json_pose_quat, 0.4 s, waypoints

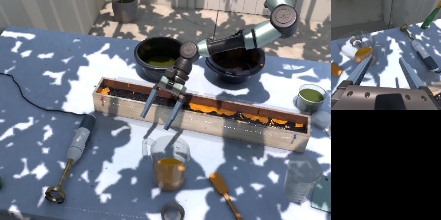R 551 -249 157, 69 -33 -64, -43 -90 1, 80. Camera 1489 -66 1143, -70 -11 -70, -17 98 1
{"arm": {"position": [0.551, -0.249, 0.157], "rotation": [0.095, 0.885, -0.197, 0.411], "gripper": 0.080}}

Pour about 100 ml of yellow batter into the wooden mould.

{"arm": {"position": [0.548, -0.243, 0.149], "rotation": [0.083, 0.895, -0.186, 0.396]}}
